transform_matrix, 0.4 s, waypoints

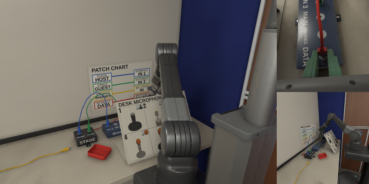R 604 -187 76, 1 67 -74, 100 0 1, 16. Base. Camera -358 388 631, 83 -45 -34, -48 -88 1
matrix: -0.005 1.000 0.007 0.604 0.743 -0.001 0.669 -0.187 0.669 0.008 -0.743 0.076; gripper: 0.016
base: 0.000 0.000 0.000

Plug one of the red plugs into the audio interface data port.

matrix: -0.005 1.000 0.007 0.604 0.745 -0.001 0.667 -0.188 0.667 0.008 -0.745 0.071; gripper: 0.008
